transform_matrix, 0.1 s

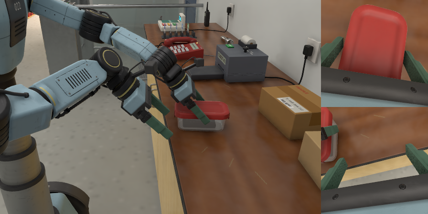R 505 -255 115, 70 -4 -71, -6 -100 0, 110. L 645 -96 56, 64 -9 -77, -15 -99 -1, 110. Camera 430 -902 485, 9 89 -45, 100 -10 0
right matrix: 0.709 -0.059 0.702 0.505 -0.039 -0.998 -0.045 -0.255 0.704 0.005 -0.711 0.115; gripper: 0.110
left matrix: 0.756 -0.148 0.638 0.645 -0.121 -0.989 -0.086 -0.096 0.644 -0.012 -0.765 0.056; gripper: 0.110

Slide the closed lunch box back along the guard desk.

right matrix: 0.710 -0.059 0.702 0.505 -0.039 -0.998 -0.045 -0.255 0.704 0.005 -0.711 0.115
left matrix: 0.755 -0.147 0.639 0.644 -0.120 -0.989 -0.086 -0.096 0.644 -0.012 -0.765 0.061
